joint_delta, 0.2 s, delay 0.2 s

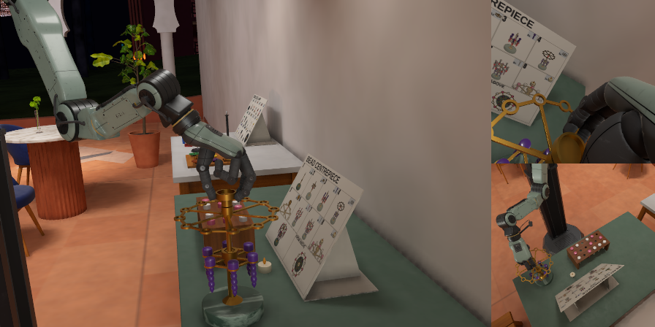R joints 52 24 87 22 -80 -35, 530 -434 292, 0 0 -100, 97 -26 0, 39, tips 20 26 148, 31 84 150, 9 85 150, -14 51 68. Torso joints 819. Camera 399 -1418 594, 17 96 -23, 98 -19 -5

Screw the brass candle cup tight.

R454463558344543750485t501510498i499494499m500496499r500500500
